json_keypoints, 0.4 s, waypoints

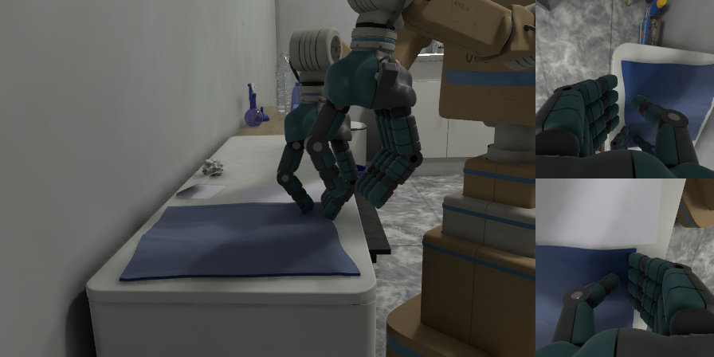R 677 -48 29, 0 0 -100, -74 67 0, 14, tips 0 -22 180, 43 18 183, 14 18 183, -14 18 183, -43 18 183. L 772 120 111, 16 -3 -99, 78 -62 14, 23, tips 0 26 181, 43 -23 183, 14 -23 183, -14 -23 183, -43 -23 183. Camera 1286 561 292, -61 -75 -25, -77 64 -4
{"right": {"points": [677.0, -47.9, 148.5, 689.6, -59.5, 28.5, 663.9, -36.5, 28.6], "thumb": [0.0, -22.3, 179.8], "index": [42.7, 17.9, 183.3], "middle": [14.2, 17.9, 183.3], "ring": [-14.2, 17.9, 183.3], "little": [-42.7, 17.9, 183.3]}, "left": {"points": [753.1, 123.7, 229.3, 788.2, 107.2, 113.7, 755.2, 133.4, 107.8], "thumb": [0.0, 25.7, 180.6], "index": [42.7, -22.7, 183.0], "middle": [14.2, -22.7, 183.0], "ring": [-14.2, -22.7, 183.0], "little": [-42.7, -22.7, 183.0]}}

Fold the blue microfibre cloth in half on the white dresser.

{"right": {"points": [681.5, -53.1, 144.6, 689.1, -60.2, 24.5, 672.2, -45.1, 24.7], "thumb": [0.0, -17.2, 180.1], "index": [42.7, 11.5, 183.3], "middle": [14.2, 11.5, 183.3], "ring": [-14.2, 11.5, 183.3], "little": [-42.7, 11.5, 183.3]}, "left": {"points": [753.6, 123.6, 230.0, 788.8, 107.0, 114.5, 755.6, 133.3, 108.6], "thumb": [0.0, 25.3, 179.9], "index": [42.7, -23.1, 183.1], "middle": [14.2, -23.1, 183.1], "ring": [-14.2, -23.1, 183.1], "little": [-42.7, -23.1, 183.1]}}
